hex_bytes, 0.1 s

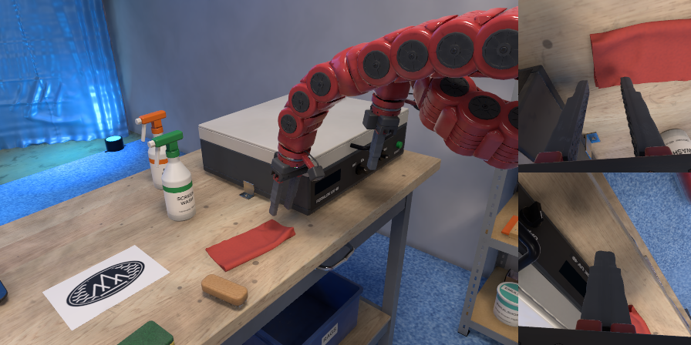R 252 417 875, -11 99 11, 9 12 -99, 0. L 26 486 808, -19 97 16, -79 -5 -62, 35. Camera 553, -2 44 90, 100 5 0

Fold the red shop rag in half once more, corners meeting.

800800800800800800FFF8067FC8377F78107FC8EC
